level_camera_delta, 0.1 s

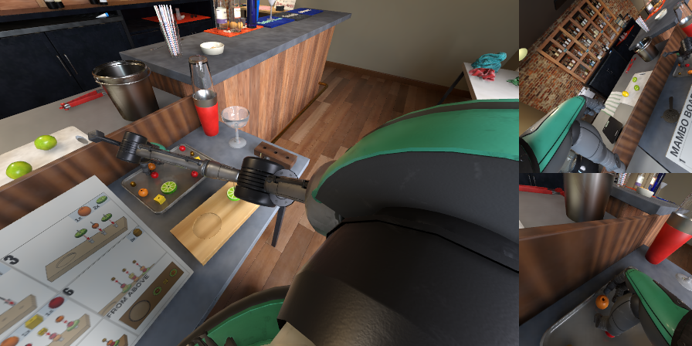R -370 487 465, -33 94 3, 12 1 99, 25, tips 14 20 124, 15 75 126, 7 43 74, -10 40 66, -21 39 59. L -514 54 -146, -31 93 18, 41 31 -86, 96, tips 15 12 123, 21 -106 124, 4 -106 125, -13 -107 122, -28 -104 102. Base. Head -43 46. Camera 508, 2 74 67, 100 -3 0

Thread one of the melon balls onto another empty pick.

R500498500500500500499t501501500i500500500m500500500r500500500l499500500 L501500500 B500500500
